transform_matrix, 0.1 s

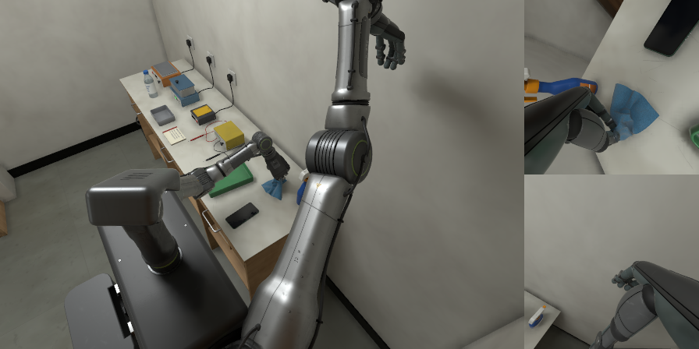R 699 122 1627, 0 0 -100, 100 0 0, 114, tips 18 -13 147, 25 124 148, 5 125 149, -15 125 145, -33 123 122. L 673 471 913, 37 35 -86, 0 93 37, 0, tips 18 -47 148, 19 -65 150, 7 -52 87, -12 -48 77, -25 -46 70. Camera 76 -340 2038, 35 57 -74, 83 -56 -3
right matrix: -0.001 1.000 -0.003 0.699 1.000 0.001 -0.002 0.122 -0.002 -0.003 -1.000 1.627; gripper: 0.114; thumb: 0.018 -0.013 0.147; index: 0.025 0.124 0.148; middle: 0.005 0.125 0.149; ring: -0.015 0.125 0.145; little: -0.033 0.123 0.122
left matrix: -0.928 0.002 0.372 0.673 0.141 0.927 0.347 0.471 -0.344 0.374 -0.861 0.913; gripper: 0.000; thumb: 0.018 -0.047 0.148; index: 0.019 -0.065 0.150; middle: 0.007 -0.052 0.087; ring: -0.012 -0.048 0.077; little: -0.025 -0.046 0.070

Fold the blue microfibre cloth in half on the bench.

right matrix: 0.000 1.000 -0.002 0.699 1.000 0.000 -0.002 0.122 -0.002 -0.002 -1.000 1.627
left matrix: -0.928 0.001 0.373 0.666 0.142 0.925 0.352 0.478 -0.345 0.379 -0.859 0.911; thumb: 0.018 -0.049 0.147; index: 0.019 -0.064 0.149; middle: 0.007 -0.052 0.086
